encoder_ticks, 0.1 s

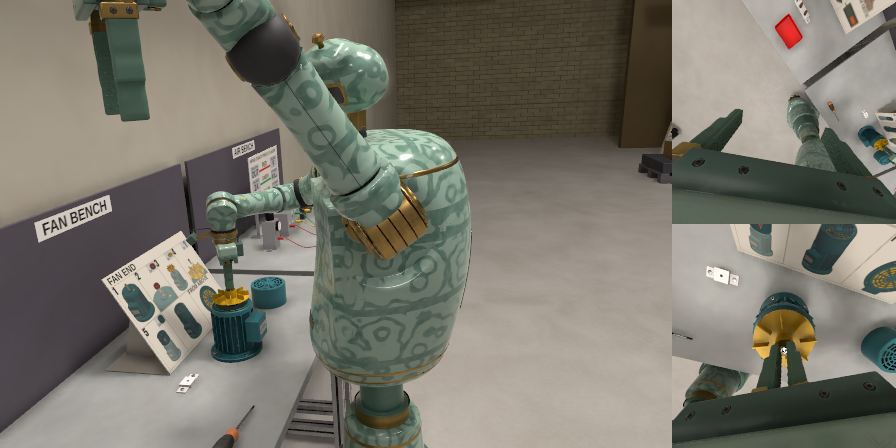R joints 19 67 -27 125 -152 116 174, 335 -351 201, 1 0 -100, 17 -99 0, 9. L joints 150 6 97 46 -38 164 63, 338 511 717, 0 0 -100, 33 -94 0, 110. Torso joints 452. Base. Camera 226 1000 732, -14 -95 -28, -99 16 -5
2269,2816,1744,3466,319,3372,4023,9,3755,2117,3155,2566,1619,3917,2764,110,452,0,0,2048

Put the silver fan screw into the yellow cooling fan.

2237,2792,1786,3463,284,3406,4023,24,3754,2116,3154,2566,1620,3917,2764,110,452,0,0,2048
